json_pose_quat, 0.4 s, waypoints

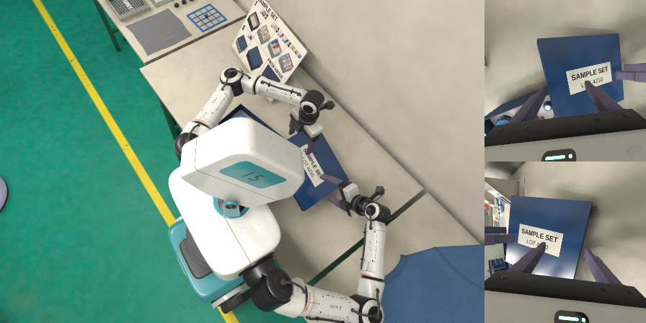R 479 -44 76, 0 70 -71, 5 -71 -70, 100. L 468 157 157, 2 -2 -100, 3 -100 2, 100. Base. Camera -50 -234 1214, 23 37 -90, 86 -51 1
{"right": {"position": [0.479, -0.044, 0.076], "rotation": [0.378, -0.925, -0.022, -0.007], "gripper": 0.100}, "left": {"position": [0.468, 0.157, 0.157], "rotation": [0.010, 1.000, 0.015, 0.012], "gripper": 0.100}, "base": [0.000, 0.000, 0.000]}

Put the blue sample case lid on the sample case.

{"right": {"position": [0.477, -0.039, 0.069], "rotation": [0.380, -0.925, -0.021, -0.004]}, "left": {"position": [0.469, 0.160, 0.148]}}
